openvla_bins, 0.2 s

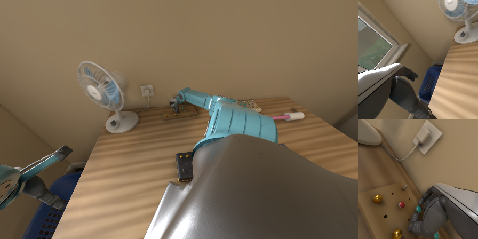R -38 -69 906, -3 71 70, -52 -61 60, 13, tips 17 27 106, 17 67 108, 6 43 74. L -335 185 299, 0 75 67, 93 25 -28, 96, tips 15 12 123, 21 -106 124, 4 -106 125. Base. Head -68 42. Camera 563, 0 -75 -67

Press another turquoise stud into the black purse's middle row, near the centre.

128 127 129 128 128 128 36 128 128 128 128 128 128 128 128 128 128 128 128 128 128 128 255 128 128 128 128 128 128 128 128 128 128 128 128 128 128
